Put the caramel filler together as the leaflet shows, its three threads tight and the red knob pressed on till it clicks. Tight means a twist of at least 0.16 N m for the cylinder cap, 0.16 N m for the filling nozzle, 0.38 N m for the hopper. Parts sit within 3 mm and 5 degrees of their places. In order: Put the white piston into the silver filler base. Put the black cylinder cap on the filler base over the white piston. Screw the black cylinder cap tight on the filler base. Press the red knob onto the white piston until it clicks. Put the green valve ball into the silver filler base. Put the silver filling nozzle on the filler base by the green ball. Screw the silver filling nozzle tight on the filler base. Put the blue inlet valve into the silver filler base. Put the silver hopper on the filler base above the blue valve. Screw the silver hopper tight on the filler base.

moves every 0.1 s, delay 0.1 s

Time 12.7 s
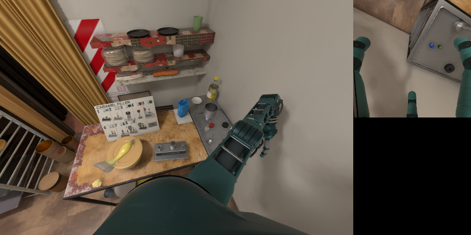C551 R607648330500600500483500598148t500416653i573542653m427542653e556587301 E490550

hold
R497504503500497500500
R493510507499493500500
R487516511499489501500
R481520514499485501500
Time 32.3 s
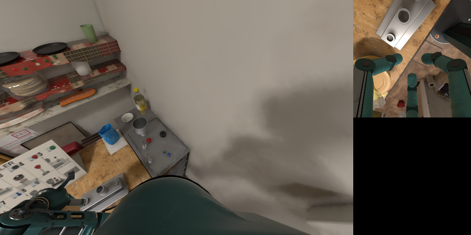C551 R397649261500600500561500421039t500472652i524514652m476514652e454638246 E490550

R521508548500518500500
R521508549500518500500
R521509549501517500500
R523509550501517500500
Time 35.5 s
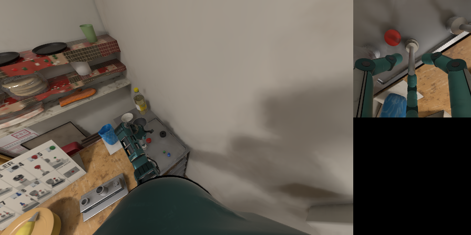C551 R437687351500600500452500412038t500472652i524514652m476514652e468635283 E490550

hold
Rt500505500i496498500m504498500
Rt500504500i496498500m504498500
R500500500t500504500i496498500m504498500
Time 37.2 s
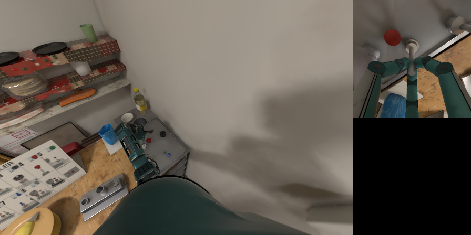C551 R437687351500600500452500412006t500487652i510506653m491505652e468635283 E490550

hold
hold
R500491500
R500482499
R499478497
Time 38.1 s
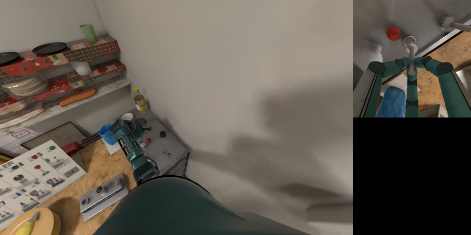C551 R437678350500600500454500411006t500487652i510506652m492505652e468635283 E490550

Ri480487486
R499498499500499500500i480487486
R495492491500496500500
R490485482500491500500i480487486
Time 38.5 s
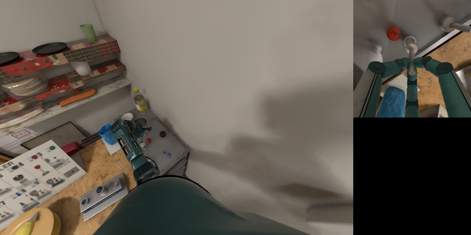C551 R437677349500600500455500411006t500488652i510506652m492505652e467635281 E490550

R485484472500487500500i480487486m518489488
R481485466500484500500i480487486m517489488
R480486463500483500500i480487486
R479485463499483500500i480487486
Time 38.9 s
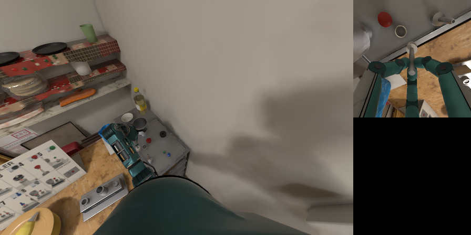C551 R430671337500600501474501403006t500488652i510506652m492505652e467638274 E490550

R480485464499483500500i480487486
R481486464499482500500i480487486
R480485465499482500500i480487486
R480483465499483500500i480486486
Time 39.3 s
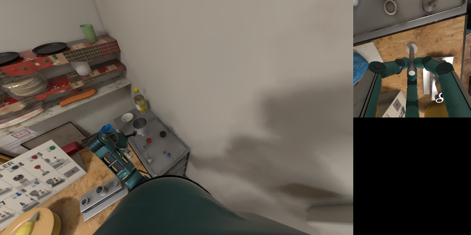C551 R421664321500600500501500400006t500488652i510506652m492505652e465640267 E490550

R480484465500483500500i481486486
R480486464500483500500i481486486
R481487463499483500500i481486486
R482487462499483501500i481486486
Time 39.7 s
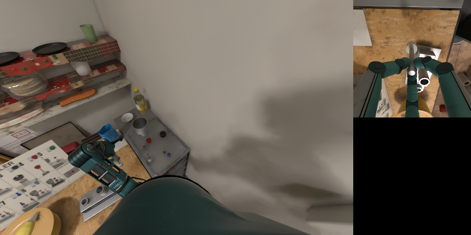C551 R411657303501600501530501405006t500488652i510506652m492505652e462640262 E490550

R481486462499483501500i481486486
R480486463499483500500i481486486
R479487464499483500500i481486486
R480488466500483500500i481486486
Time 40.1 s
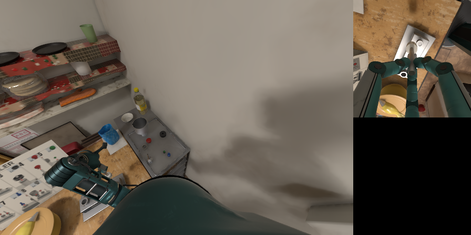C551 R403652288500600500551500414006t500488652i510506652m492505652e457639256 E490550

R485490473500486500500i481486486
R490492481499491500500i481486486
R495495491499495500500i481486486
Ri481486486m517490489
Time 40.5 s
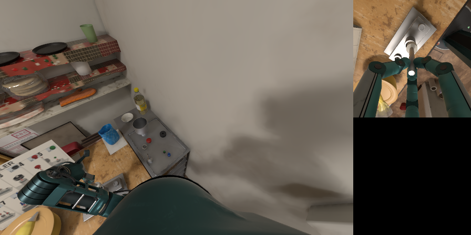C551 R397648278500600500566500425006t500488652i510506652m492505652e454637254 E490550

R501500500i481486486
Ri481486486
Ri481486486
Ri481486486
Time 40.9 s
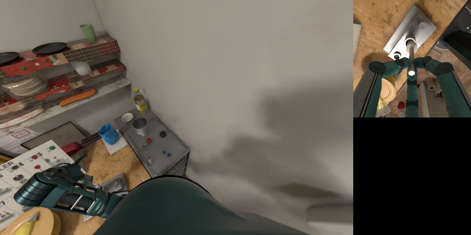C551 R397648277500600500566500425006t500488652i510506652m492505652e454637254 E490550

R500502500i481485486
R500506500i481485486e500507500
R500510500i481485486e499512500
R500509500t501516491i481485486e499511500
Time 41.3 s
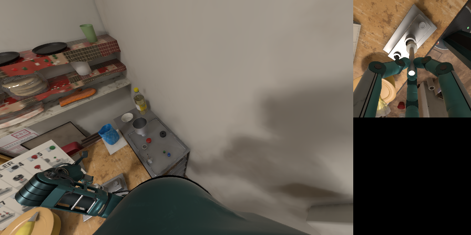C551 R397648278500600500566500425006t500488652i510506652m492505652e454638254 E490550

Rt501516491i481485486
Rt501516491i481485486
Rt501516491i481485486
Rt501516491i481485486
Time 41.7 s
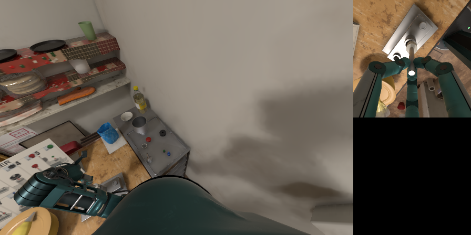C551 R397648278500600500566500425006t500488652i510506652m492505652e454637254 E490550

Rt501516491i481485486
R500501500t501516491i481485486
R498506499501500500500t501516491i481485486
R496510497t501516491i481485486
R496510496502500499500t501516491i481485486m516489489
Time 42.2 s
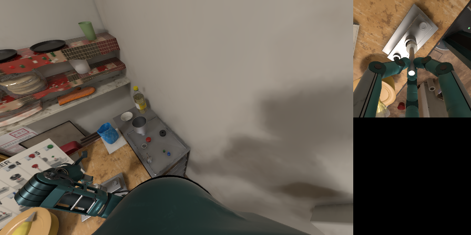C551 R396650277500600501566500425006t500488652i510506652m492505652e455638253 E490550

R497509497t501516491i481485486m516489489
R498507499t501516491i482485486m516489489
R499505500t501516491i482485486m516489489
R500504500t501516491i482484486m516489489
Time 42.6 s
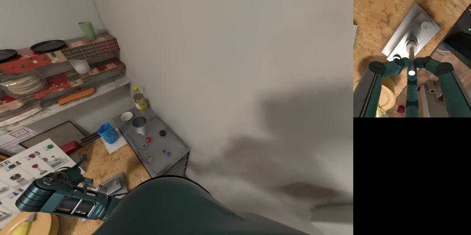C551 R395654276501600502566501425006t500488652i510506652m492505652e456639252 E490550

R500504500t501516491i482484486m516489489
Rt501516491i482484486m516489489
Rt501516491i482484486m516489489
Rt501516491i482484486m516489489
